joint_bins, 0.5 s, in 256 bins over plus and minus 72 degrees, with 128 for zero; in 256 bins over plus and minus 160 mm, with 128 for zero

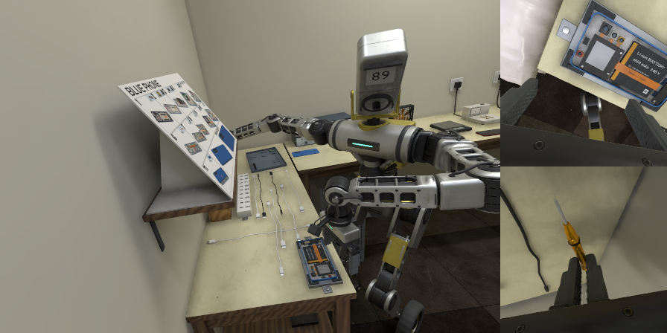R joints 58 96 -80 46 -104 52 -106, 183 -884 48, -6 -62 -78, 93 -31 17, 8. L joints 100 34 -101 100 98 -84 43, 444 119 67, 0 0 -100, -38 -93 0, 110. Torso joints 328. Base. Camera 899 425 612, -51 -75 -41, -77 62 -17

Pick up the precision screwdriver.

129 155 134 169 135 141 128 14 125 131 134 127 135 133 125 234 128 128 128 128
